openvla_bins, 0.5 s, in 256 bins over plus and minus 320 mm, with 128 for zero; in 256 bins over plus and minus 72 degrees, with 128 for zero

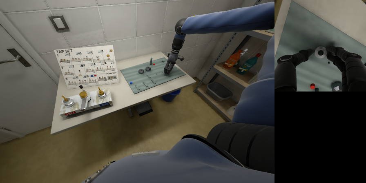R 300 -198 889, -1 66 75, -63 58 -52, 47, tips 0 -36 176, 15 34 178, -15 34 178. Base. Camera 590, 0 -64 -77

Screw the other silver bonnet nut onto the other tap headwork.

128 128 128 128 128 128 51 128 130 128 128 125 128 128 125 128 128 128 128
